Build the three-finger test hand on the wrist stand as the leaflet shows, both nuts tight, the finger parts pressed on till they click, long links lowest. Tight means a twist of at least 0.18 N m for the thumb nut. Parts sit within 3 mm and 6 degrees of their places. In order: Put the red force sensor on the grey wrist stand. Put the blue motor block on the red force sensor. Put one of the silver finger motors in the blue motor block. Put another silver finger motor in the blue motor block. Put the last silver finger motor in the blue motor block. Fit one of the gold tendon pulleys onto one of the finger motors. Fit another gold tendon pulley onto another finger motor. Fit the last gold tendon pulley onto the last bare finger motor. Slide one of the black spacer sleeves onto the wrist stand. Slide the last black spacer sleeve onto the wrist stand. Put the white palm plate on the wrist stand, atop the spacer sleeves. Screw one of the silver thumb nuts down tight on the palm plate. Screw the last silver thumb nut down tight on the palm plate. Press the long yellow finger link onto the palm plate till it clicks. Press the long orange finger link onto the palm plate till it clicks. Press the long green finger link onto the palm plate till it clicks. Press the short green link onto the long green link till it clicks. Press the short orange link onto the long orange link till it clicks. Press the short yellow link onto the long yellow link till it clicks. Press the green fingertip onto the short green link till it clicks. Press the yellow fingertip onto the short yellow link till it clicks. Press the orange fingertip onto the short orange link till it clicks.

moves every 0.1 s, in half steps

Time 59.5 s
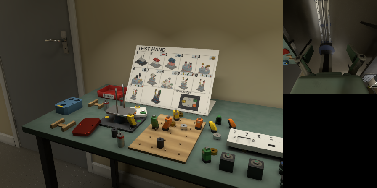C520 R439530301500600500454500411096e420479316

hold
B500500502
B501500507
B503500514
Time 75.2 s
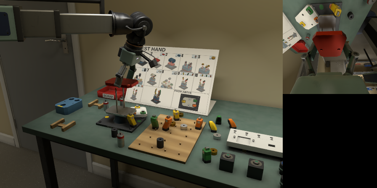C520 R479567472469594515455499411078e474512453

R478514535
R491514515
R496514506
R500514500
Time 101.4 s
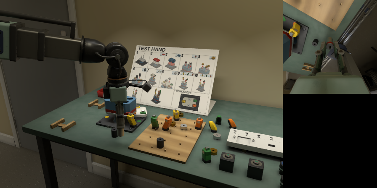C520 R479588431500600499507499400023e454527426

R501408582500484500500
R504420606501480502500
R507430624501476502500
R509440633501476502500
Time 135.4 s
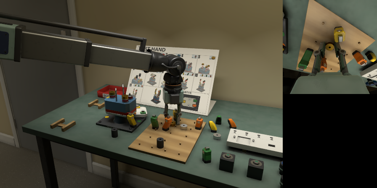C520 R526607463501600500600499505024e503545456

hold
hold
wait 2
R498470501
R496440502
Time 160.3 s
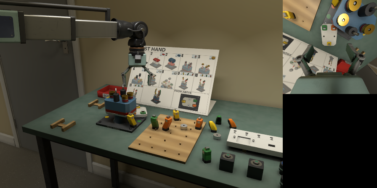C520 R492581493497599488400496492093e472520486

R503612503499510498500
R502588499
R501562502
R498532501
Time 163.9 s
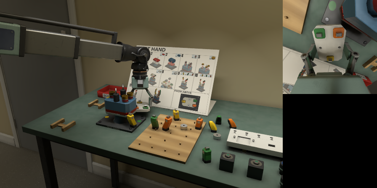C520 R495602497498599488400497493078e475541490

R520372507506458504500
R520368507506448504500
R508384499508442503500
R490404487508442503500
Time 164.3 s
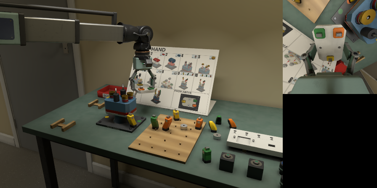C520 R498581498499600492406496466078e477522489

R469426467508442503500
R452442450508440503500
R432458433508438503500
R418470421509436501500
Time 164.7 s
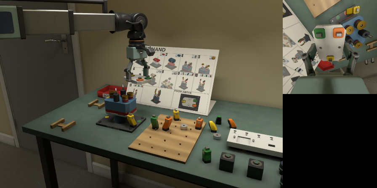C520 R491570490499600496424497435078e470512480

R410482416509436501500
R410492418506440500500
R434498438504458500500
R460500465502476499500
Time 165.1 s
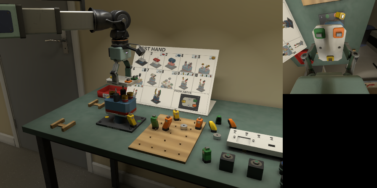C520 R476568477500600501451501413078e454510465

R484500487500490500500
R496500495
hold
hold
hold
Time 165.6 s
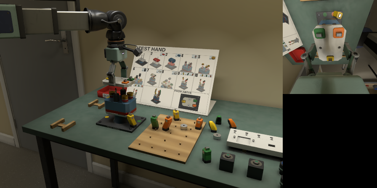C520 R474568475500600501455501411078e452510463

R501504502
R503510501
R503516503
R503516503
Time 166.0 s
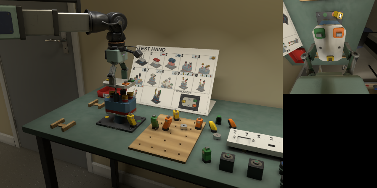C520 R475570475500600501455501411078e452511463

R503514501
R501514502
R500514500
R500514500
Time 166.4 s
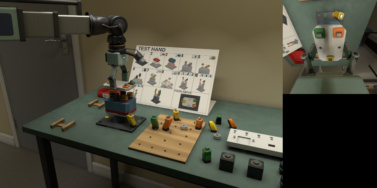C520 R475572476500600501455501411078e453513463

R500512500
hold
hold
hold
R502510499
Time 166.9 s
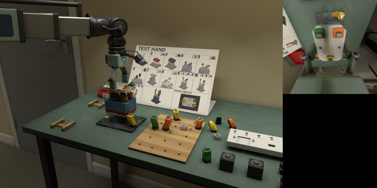C520 R475573476500600501455501411078e453515463

R503522501
R503526501
R503522501
hold
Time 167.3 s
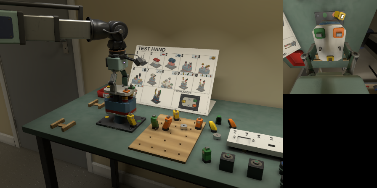C520 R475577476500600501455501411078e453518463

R503506501
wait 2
R503504501
R503502501500500500514
R503502501500500500512
hold
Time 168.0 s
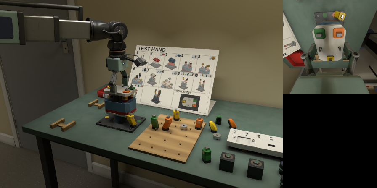C520 R475577476500600501455501411083e453518463

hold
hold
hold
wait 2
R498460501500498500500
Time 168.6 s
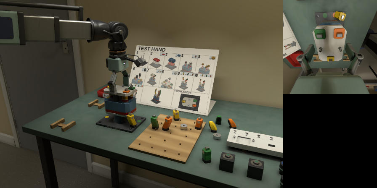C520 R475577476500600501455501411090e453518464

R503428501500494500500
R530432490500482500500
R568470477500470500500
R604512464500460500500
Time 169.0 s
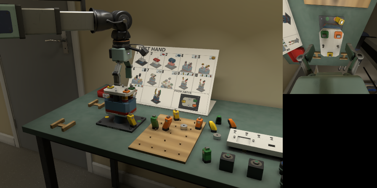C520 R482568474500600501466501406090e457510462

R621534457500456500500
R626542455500454500500
R629544456500454500500
R629550456500454500500
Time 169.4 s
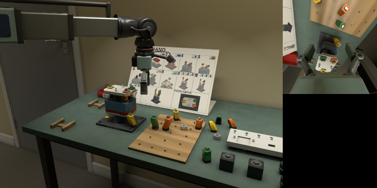C520 R503575466499600501492501400090e477516457

R631554455499456498460
R630552454499456498460
R627552457499456498460
R610554464497462499460
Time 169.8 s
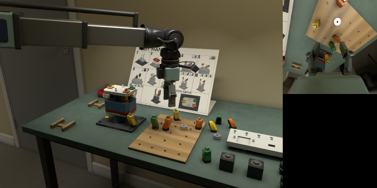C520 R525584459499600501518501402047e499524451

R590558472497468499480
R560566482499480498500
R536568488500488500500
R518560491500494500500
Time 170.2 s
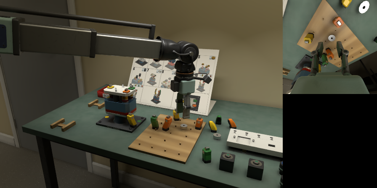C520 R536595455499600500530500405042e511533449

R510544494
R506526498
hold
hold
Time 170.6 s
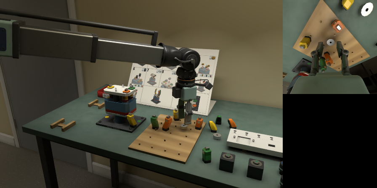C520 R537600455499600500531500405042e513539448

hold
R498520496
R497538493499500498500
R497544493
R498534496
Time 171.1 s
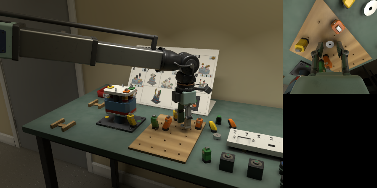C520 R536605454500600500531500405042e512543448

R500518500
hold
hold
R500500500500500500460
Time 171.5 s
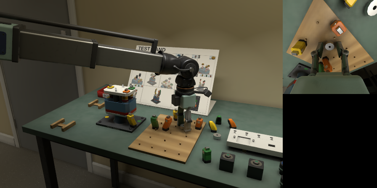C520 R536607454500600500531500405042e512545448

hold
hold
hold
hold
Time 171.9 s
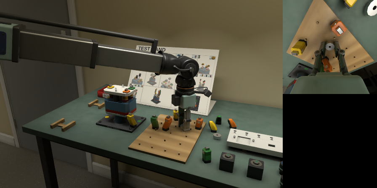C520 R536607454500600500531500405026e512545447

hold
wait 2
R500470500
R499436498500492500500
R500396500500464500500
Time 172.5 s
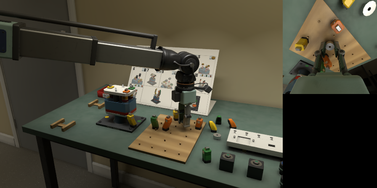C520 R536601454500600500534500406026e512541447

R498376501500434500500
R486380508500412500500
R467398515500404500500
R440416529500398500500
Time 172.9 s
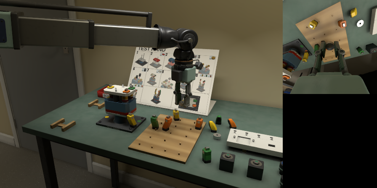C520 R533581455501600500575500434026e510524448

R417430540500392500500
R395440549500386500500
R380446555500382500500
R374452556500382500500
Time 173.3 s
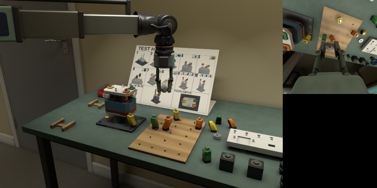C520 R515571464501600500600499495025e494514454

R376456555501386502500
R377462554501388502500
R377468554499390503500
R378470556500392500500
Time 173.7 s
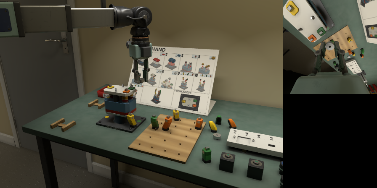C520 R494564473500600500582500558025e474508462

R386472555500398500500
R413492542500420500500
R444514527501446502500
R472528516501472502500
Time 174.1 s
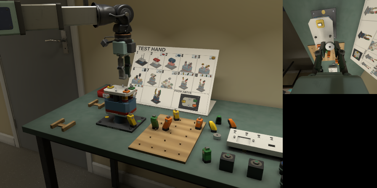C520 R479564480500600500549500587025e458506468

R485524510
R491514506500496500500
hold
hold
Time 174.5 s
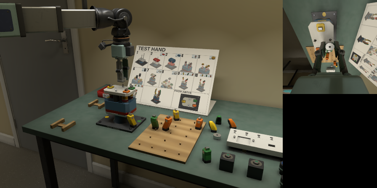C520 R478566481500600500546500589025e457509469

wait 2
R500506500
R499512503
R497516503
R499514503
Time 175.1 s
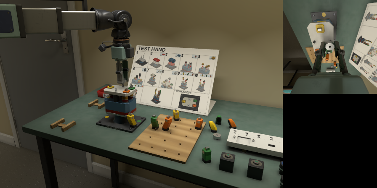C520 R478568481500600500546500589025e457510469

R498512501
R500512500
R500512500
R503514501
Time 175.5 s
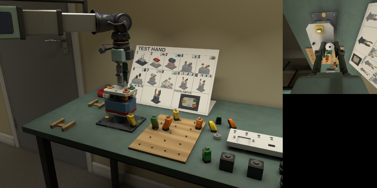C520 R478570481500600500546500589025e456512469

R503514501
hold
R503506501
hold
hold
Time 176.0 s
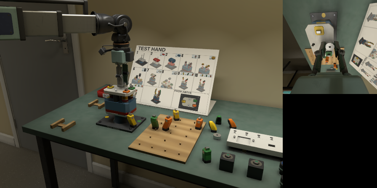C520 R478571481500600500546500589025e457513469

R503504501502546499500
R502504499500590500500
R502504499500626500500
R502504499500636500500
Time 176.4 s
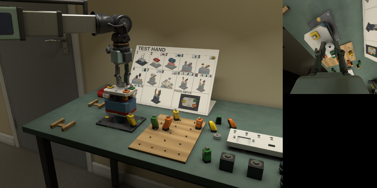C520 R477571482500600500583500556025e457513469

R502504499500640500500
R502504499500640500500
R502504499498640501500
R502504499498640501500
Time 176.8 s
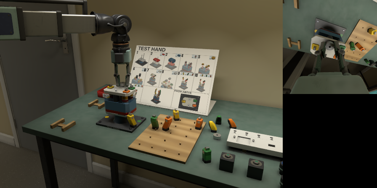C520 R478571482500600500598500478025e456513469

R502504499498640501500
R502504499500640500500
R500504500500640500500
R500504500500640500500
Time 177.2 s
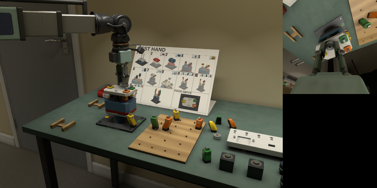C520 R478571482500600500551500414025e456513469

R502504499500638500500
R501502497500638500500
R501502497500640500500
R501502497498640501500
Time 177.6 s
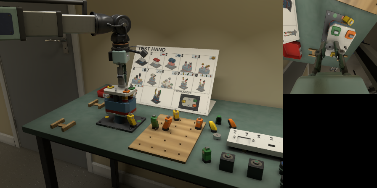C520 R478571482500600500472500404025e456513469

R501502497499640503500
R501502497501640502500
R501502497500640500500
R501500497498640501500
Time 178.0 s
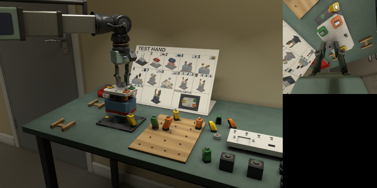C520 R478571481500600501411500455025e456513469

R501500497498640501500
R501500497498640501500
R501500497498640501500
R501500497498634501500
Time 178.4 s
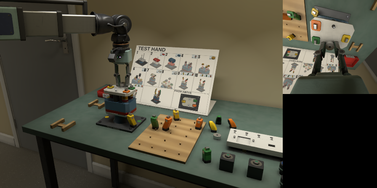C520 R478572481500600501406499534025e456513469

R501500497500612500500
R499500498500582500515
R499500498500548500509
hold
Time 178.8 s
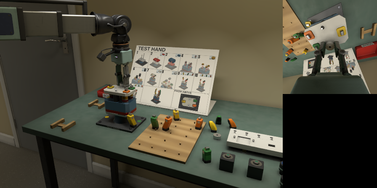C520 R478572481500600501431500572034e456513469

R499500498
hold
hold
R500500500500452500500
R499500498500404500500
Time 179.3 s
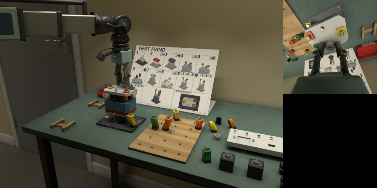C520 R478572481500600501428499569035e456513469

R500500500500366500500
R500500500500356500500
R499498503500354500500
R499498503498354501500
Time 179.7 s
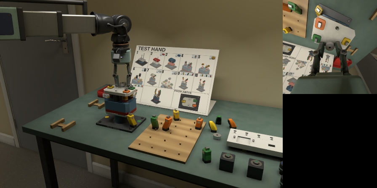C520 R478572481500600501400500496035e456513469

R499500503498352501500
R501500502501352502500
R501500502501352502500
R503500501501354502500
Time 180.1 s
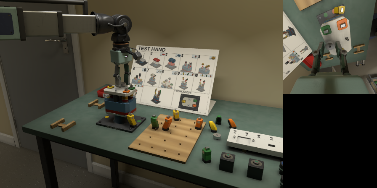C520 R478571482499600500439499421035e456513469

R500500500500354500500
R499500498500354500500
R499500498500352500500
R500500500500352500500
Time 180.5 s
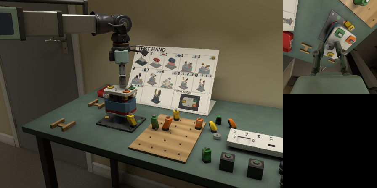C520 R478571482499600499521499402035e456513470

R500500500500352500500
R500500500500354500500
R500500500500354500500
R500502500500354500500
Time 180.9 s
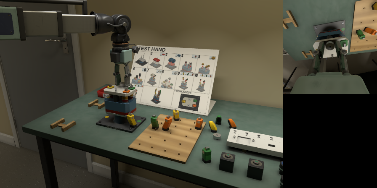C520 R478571482500600499588499453035e456513470

R500502500500352500500
R499500498500352500500
R499500498500352500500
R500500500500354500500
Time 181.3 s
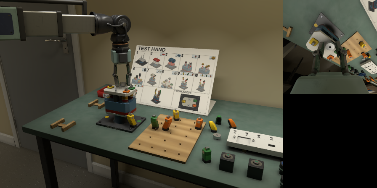C520 R477572482501600500593499537035e455513469

R500500500500354500500
R502500499500354500500
R502500499500352500500
R500500500500358500500
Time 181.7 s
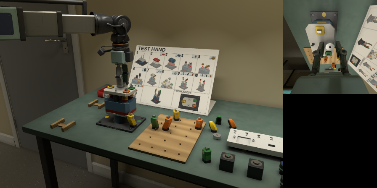C520 R477572481501600500532499595035e456513469

R500500500500384500500
R497500499500416500465
R499500498500452500500
hold
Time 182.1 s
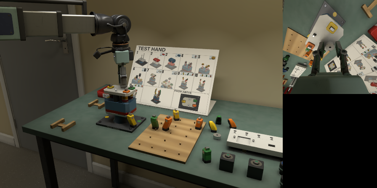C520 R477572481501600501475499597034e456513469

R500500500
hold
hold
hold
hold
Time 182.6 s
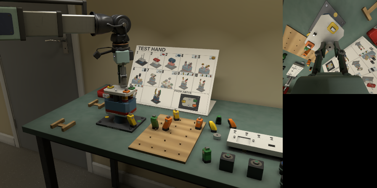C520 R477572481500600501473499596025e456513469

R499500498498546501500
R499498498498590501500
R499498498501624502500
R500498500500634500500
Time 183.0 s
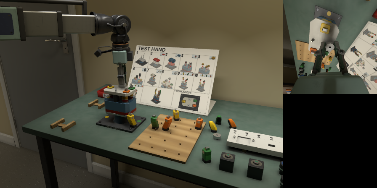C520 R477572481500600501522499598025e456513469

R499498498500638500500
R499498498500638500500
R499498498501638502500
R499498498501638502500
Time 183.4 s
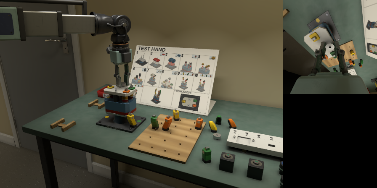C520 R477572482501600501586499552025e456513469

R499498498501638502500
R499498498498638501500
R499498498498636501500
R499498498499636503500
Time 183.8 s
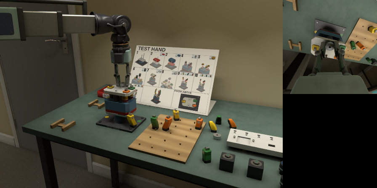C520 R478572482501600500597499474025e456513469

R499498498501638502500
R499498498501638502500
R497498499501638502500
R497498499501638502500
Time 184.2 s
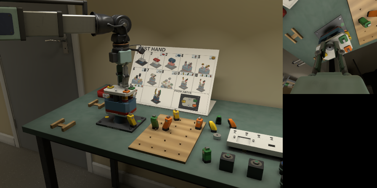C520 R478572482500600500548500412025e456513469

R497498499501638502500
R497498499501638502500
R497498499501636502500
R497498499500636500500
